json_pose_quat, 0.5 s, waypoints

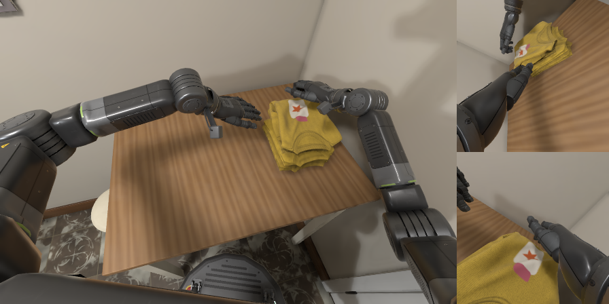R 642 -167 107, 26 30 -92, 83 41 37, 0, tips 64 96 80, 23 80 105, 4 84 111, -13 79 106, -32 68 91. L 499 57 116, 14 9 -99, -55 84 0, 30, tips 55 -104 74, 27 -144 97, 5 -153 102, -18 -145 97, -40 -122 85. Base. Camera 91 8 583, 57 7 -82, 12 -99 -1
{"right": {"position": [0.642, -0.167, 0.107], "rotation": [0.034, 0.506, 0.838, 0.200], "gripper": 0.000, "thumb": [0.064, 0.096, 0.080], "index": [0.023, 0.080, 0.105], "middle": [0.004, 0.084, 0.111], "ring": [-0.013, 0.079, 0.106], "little": [-0.032, 0.068, 0.091]}, "left": {"position": [0.499, 0.057, 0.116], "rotation": [0.082, -0.285, 0.955, 0.024], "gripper": 0.030, "thumb": [0.055, -0.104, 0.074], "index": [0.027, -0.144, 0.097], "middle": [0.005, -0.153, 0.102], "ring": [-0.018, -0.145, 0.097], "little": [-0.040, -0.122, 0.085]}, "base": [0.000, 0.000, 0.000]}

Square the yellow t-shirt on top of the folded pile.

{"right": {"position": [0.696, -0.152, 0.090], "rotation": [0.019, 0.505, 0.841, 0.191]}, "left": {"thumb": [0.056, -0.104, 0.074], "middle": [0.005, -0.154, 0.102]}}
